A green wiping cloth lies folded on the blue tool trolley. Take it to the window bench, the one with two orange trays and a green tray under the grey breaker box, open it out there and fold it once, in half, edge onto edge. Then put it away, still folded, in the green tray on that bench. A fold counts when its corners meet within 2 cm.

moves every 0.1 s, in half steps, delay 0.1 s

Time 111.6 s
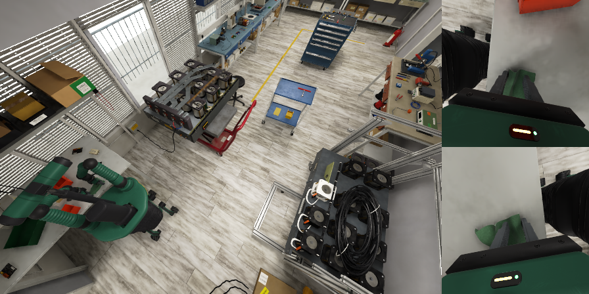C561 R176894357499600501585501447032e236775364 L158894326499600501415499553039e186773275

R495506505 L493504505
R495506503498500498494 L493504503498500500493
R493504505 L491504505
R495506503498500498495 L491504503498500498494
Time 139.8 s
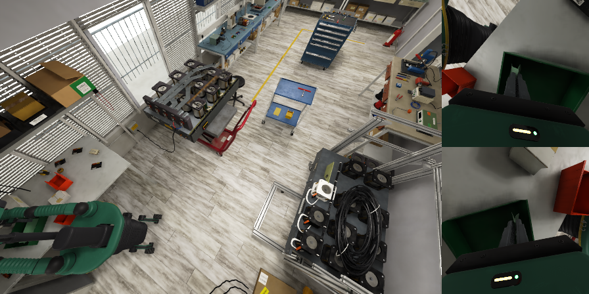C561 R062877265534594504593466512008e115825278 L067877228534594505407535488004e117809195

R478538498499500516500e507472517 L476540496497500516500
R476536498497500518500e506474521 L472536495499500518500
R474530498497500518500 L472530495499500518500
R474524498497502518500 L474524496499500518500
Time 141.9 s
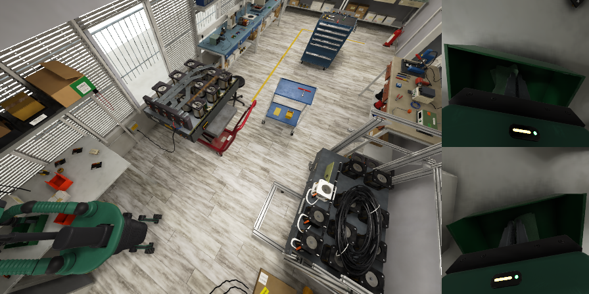C561 R048893263500600500599500513010e121809287 L053893226500600500401500487004e120803194

R488500500 L488500498
R490498498502500500512 L488498498500500500511
R488498498 L488498498
R488498498500500500512 L488498498500500500512
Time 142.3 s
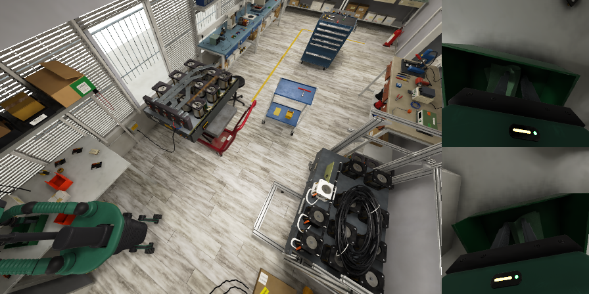C561 R046893263501600500599499513035e119813285 L050893226500600500401500487035e119805194

R488498498 L488498498
R490498498500500502511 L490498498500500502512
R490498498 L488498498
R490496498 L490496498
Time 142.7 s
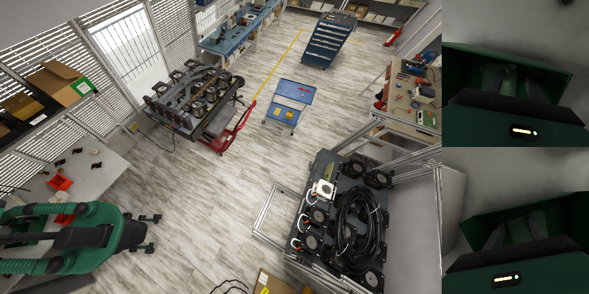C561 R043893262501600500599499513058e118816284 L048893225500600500401500487059e118807195

R496482499 L496482499
R504466501 L504466501
R512446500 L512444502
R520430501 L518430501
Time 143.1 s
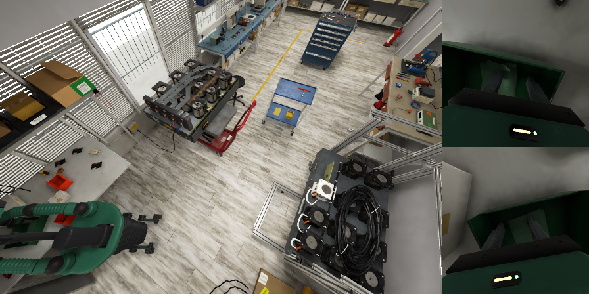C561 R041890262500600500599500513058e118817283 L046890225500600500401500487059e118807195

R524420502 L524420502
R528414503 L526414502
R528416505 L526416504
R526424504 L524424502
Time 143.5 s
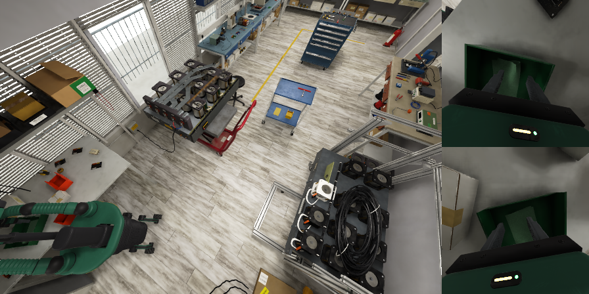C561 R045875263499600500599501513058e122808283 L050875226499600500401499487059e123799195

R520442503 L520442501500500498500
R514460500 L514460500
R508478499 L506478501
hold
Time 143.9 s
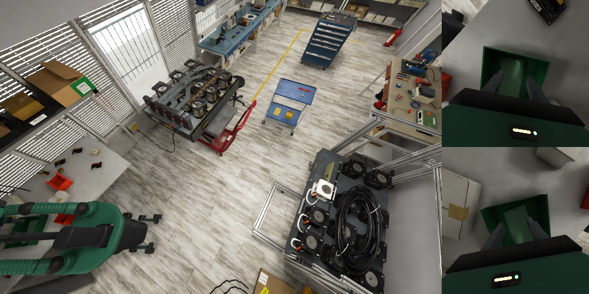C561 R049862263499600500599501513058e125804283 L054862226500600500401500487059e126795195

hold
hold
hold
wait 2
L504498499
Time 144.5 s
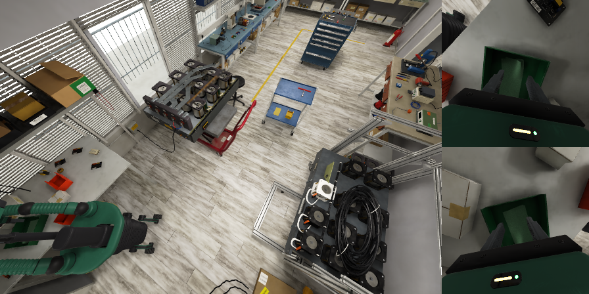C561 R049861263500600500599500513058e125804283 L054861226500600500401500487059e126795195

hold
hold
hold
L500516498500500500487
L498536498500500500467
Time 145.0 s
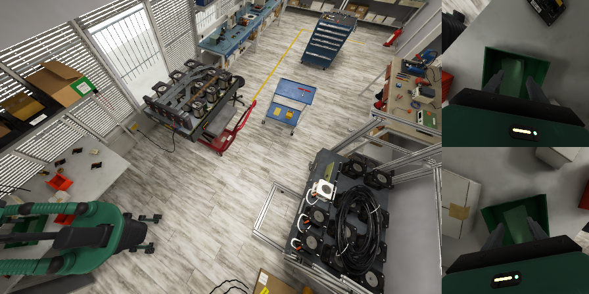C561 R049861263500600500599500513058e125804283 L054861226500600500401500487059e126795195

L497556495
L495566493500500502468
L495570493
R504498501 L497566495500500500488
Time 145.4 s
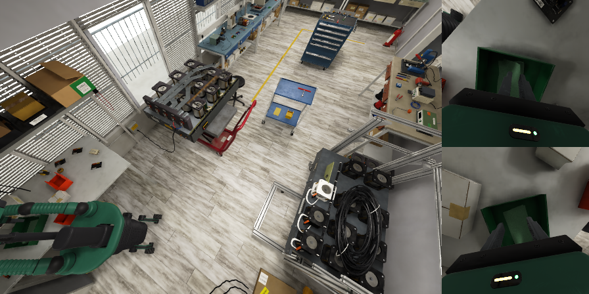C561 R049861263500600500599500513058e125804283 L053874225500600500401500487006e124797194

L500556498
L504544501
L508534501
L508526501
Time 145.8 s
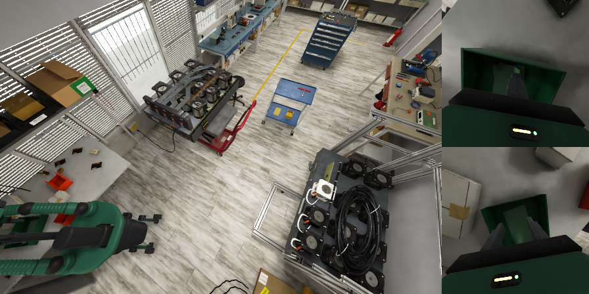C561 R049862263500600500599500513058e125804283 L053886225501600500401501487000e122800193

L508520501e495508491
L508516501
L506510501
hold
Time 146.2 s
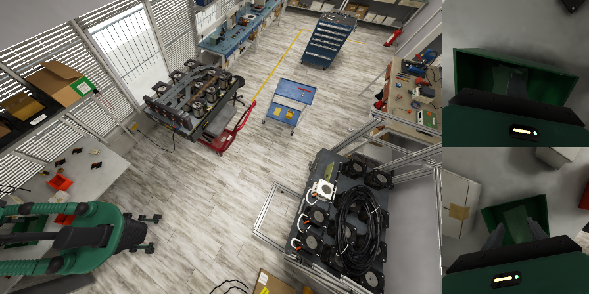C561 R049861263500600500599500513058e125804283 L054891225500600500401500487000e122801192

hold
hold
L504502501
L508506501
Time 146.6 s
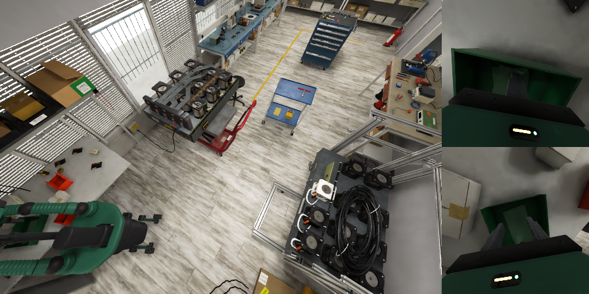C561 R049861263500600500599500513058e125804283 L054892225500600500401500487000e122801192

L511506504
L513500504
L515498505
L513498504
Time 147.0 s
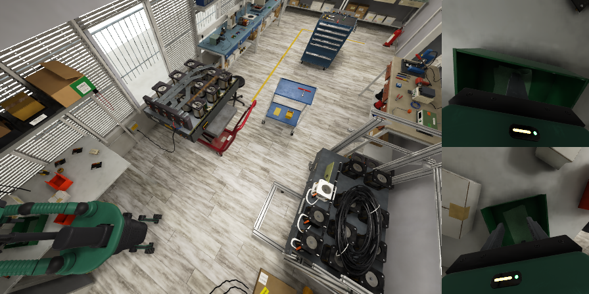C561 R049861263500600500599500513058e125804283 L056893226500600500401500487000e123799192

L510498504
hold
hold
hold
L506498503
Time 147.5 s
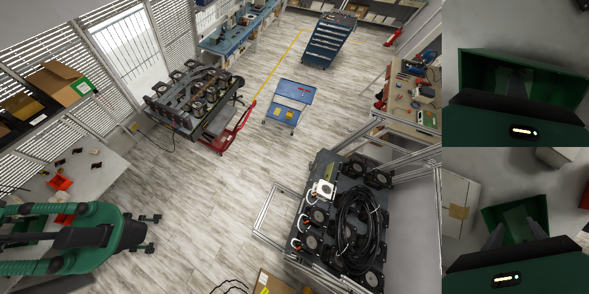C561 R049861263500600500599500513058e125804283 L057893226500600500401500487000e123799192

L510498504
L511496504
L511496504
hold
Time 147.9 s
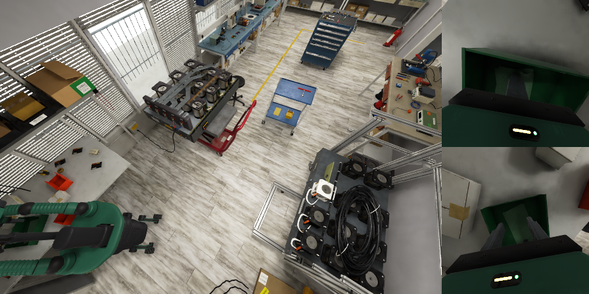C561 R049861263500600500599500513058e125804283 L059893227500600500401500487000e124798192

hold
hold
L502482500
L502464500500500500510
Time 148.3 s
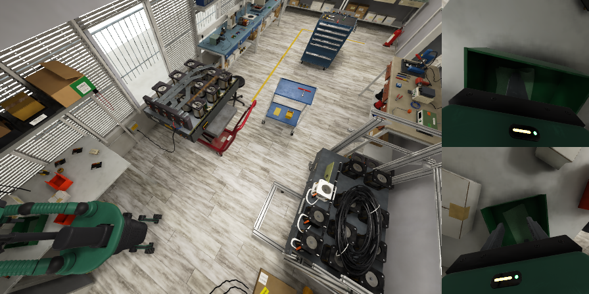C561 R049862263500600500599500513058e125804283 L059893227500600500401500487000e124798193

L500448498500500500508
L498440498500500500528
L492426499
L486416498500500500533
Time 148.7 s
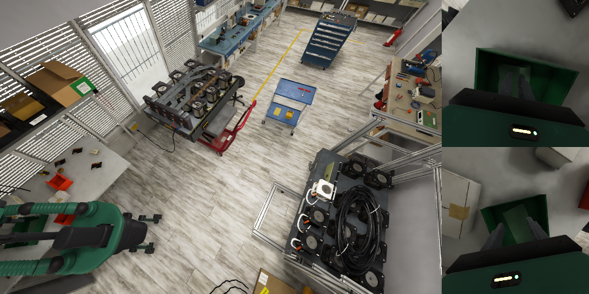C561 R049861263500600500599500513058e125804283 L059882227500600500401500487024e126795192

L485414495
L487422496500500500515
L490438496
L494458497
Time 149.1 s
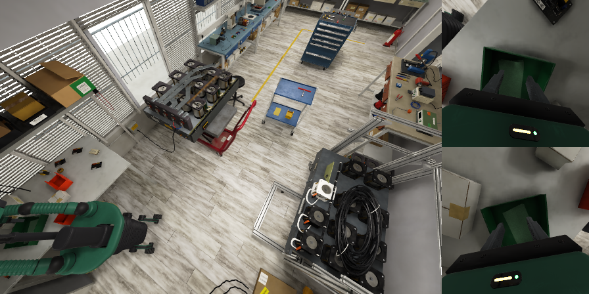C561 R049861263500600500599500513058e125804283 L055864226500600500401500487058e127795194

L498478498
hold
hold
L502498500
hold
